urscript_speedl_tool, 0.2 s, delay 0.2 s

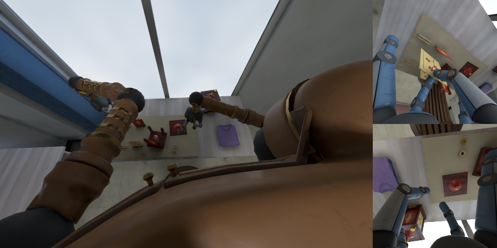R 54 836 418, 0 100 0, -67 0 74, 42, tips 0 -31 179, 142 0 161, 0 31 179, -146 0 158. L -534 793 487, 20 98 -2, 14 0 99, 0, tips 0 7 178, 121 0 175, 0 -10 178, -121 0 175. Camera 1846, 0 90 44, 100 0 0

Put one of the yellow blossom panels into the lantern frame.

speedl(in_tool([0.000, 0.000, 0.000, 0.00, 0.00, 0.00]), a=5) # right
rq_move(201) # right
set_thumb([0.000, 0.000, 0.000]) # right
set_index([0.000, 0.000, 0.000]) # right
set_middle([0.000, 0.000, 0.000]) # right
set_ring([0.000, 0.000, 0.000]) # right
speedl(in_tool([-0.133, -0.004, -0.010, 0.12, 0.04, 0.69]), a=5) # left
rq_move(255) # left
set_thumb([0.000, 0.000, 0.000]) # left
set_index([0.000, 0.000, 0.000]) # left
set_middle([0.000, 0.000, 0.000]) # left
set_ring([0.000, 0.000, 0.000]) # left
